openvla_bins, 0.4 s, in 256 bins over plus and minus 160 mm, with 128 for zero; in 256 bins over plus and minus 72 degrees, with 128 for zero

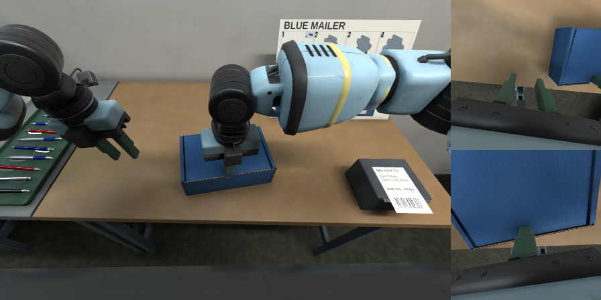R 9 44 451, 0 61 79, 99 -12 10, 0. L -221 6 407, 17 59 79, 98 -8 -16, 36. Base. Head -1 52. Camera 1317, 0 -61 -79

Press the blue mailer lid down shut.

135 121 121 128 128 128 35 128 128 128 128 128 128 83 128 128 128 128 128
